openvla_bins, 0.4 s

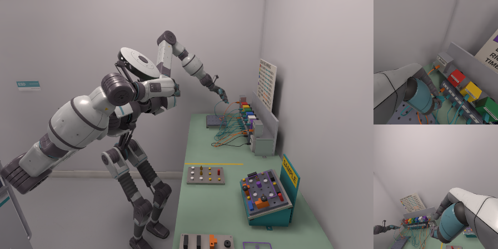R -70 -130 902, 19 9 98, 98 -13 -18, 9, tips 21 37 153, 23 79 155, 9 54 92. L 335 -200 1890, 45 87 -20, -53 7 -85, 0, tips 23 -44 153, 24 -72 155, 9 -56 79. Base. Camera 786, -4 -92 -40

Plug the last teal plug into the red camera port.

128 128 128 128 128 128 20 128 128 128 128 128 128 128 128 128 139 131 132 139 91 91 0 128 128 128 128 128 128 128 128 129 128 128 128
